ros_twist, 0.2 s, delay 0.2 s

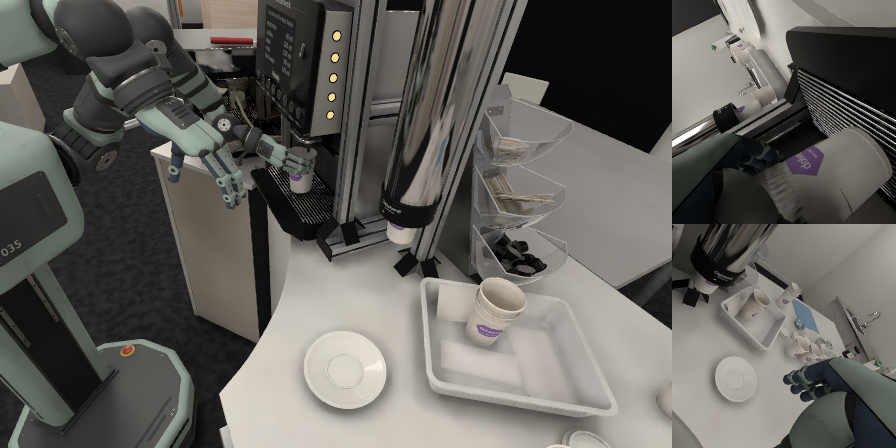R 517 24 345, 0 0 -100, 100 0 0, 81, tips 13 -10 103, 18 89 104, 3 89 105, -11 90 102. L 483 458 146, 61 68 -41, -75 67 -2, 61, tips 13 0 105, 18 -73 105, 3 -74 105, -11 -75 102. Camera 785 -320 622, -18 76 -63, 95 30 9

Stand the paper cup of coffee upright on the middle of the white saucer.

right_twist: {linear: {x: -0.001, y: -0.001, z: 0.000}, angular: {x: 0.00, y: 0.00, z: 0.00}}
right_gripper: {position: 0.081}
right_thumb: {thumb_x: 0.000, thumb_y: 0.000, thumb_z: 0.000}
right_index: {index_x: 0.000, index_y: 0.000, index_z: 0.000}
right_middle: {middle_x: 0.000, middle_y: 0.000, middle_z: 0.000}
right_ring: {ring_x: 0.000, ring_y: 0.000, ring_z: 0.000}
left_twist: {linear: {x: 0.000, y: 0.000, z: 0.000}, angular: {x: 0.00, y: 0.00, z: 0.00}}
left_gripper: {position: 0.045}
left_thumb: {thumb_x: 0.000, thumb_y: 0.000, thumb_z: 0.000}
left_index: {index_x: 0.000, index_y: 0.000, index_z: 0.000}
left_middle: {middle_x: 0.000, middle_y: 0.000, middle_z: 0.000}
left_ring: {ring_x: 0.000, ring_y: 0.000, ring_z: 0.000}
